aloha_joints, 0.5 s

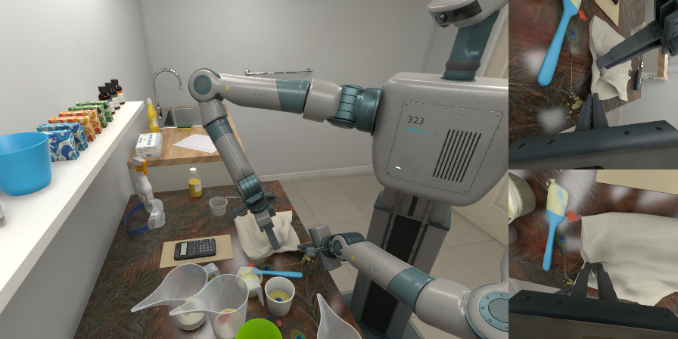R joints -64 112 -4 132 68 -23 100, 222 -379 825, -18 32 -93, -71 -69 -10, 18. L joints 64 -8 -121 105 47 -26 102, 186 -289 825, -37 -64 -67, -33 -58 74, 3. Torso joints 796. Camera 862 -38 1508, -73 -50 -46, -56 83 0
[1.114, -0.135, -2.111, 1.841, 0.817, -0.459, 1.783, 0.02, -1.114, 1.951, -0.063, 2.300, 1.181, -0.400, 1.750, 0.14, 0.796]

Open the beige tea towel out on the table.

[1.114, -0.135, -2.111, 1.841, 0.817, -0.459, 1.783, 0.04, -1.076, 1.937, -0.126, 2.296, 1.180, -0.385, 1.720, 0.04, 0.796]
